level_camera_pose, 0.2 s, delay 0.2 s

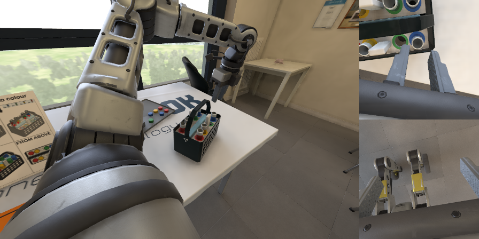R 369 144 -91, 0 100 0, 53 0 -85, 110. L 157 217 454, -11 98 17, 80 -1 60, 28. Base. Head 58 36. Camera 1191, 0 59 81, 100 0 0
R592536227500600500553500415110 L539554363489598517580499560028 B500500500 E500500

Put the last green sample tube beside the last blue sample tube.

L535548364493599509585502552038
